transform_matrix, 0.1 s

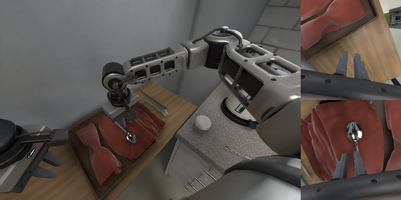R 384 -37 66, 0 0 -100, -40 92 0, 16. L 281 172 113, 0 0 -100, -93 36 0, 16. Base. Head -22 45. Camera 115 -30 440, 66 -27 -71, -37 -93 0
right matrix: -0.916 -0.401 -0.001 0.384 -0.401 0.916 0.000 -0.037 0.001 0.001 -1.000 0.066; gripper: 0.016
left matrix: -0.364 -0.931 -0.001 0.281 -0.931 0.364 0.000 0.172 0.001 0.001 -1.000 0.113; gripper: 0.016
base: 0.000 0.000 0.000
head: -0.384 0.785

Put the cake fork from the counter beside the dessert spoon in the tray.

right matrix: -0.916 -0.401 -0.003 0.399 -0.401 0.916 0.000 -0.070 0.003 0.001 -1.000 0.076
left matrix: -0.364 -0.932 -0.002 0.281 -0.932 0.364 0.000 0.172 0.000 0.002 -1.000 0.113
head: -0.383 0.785
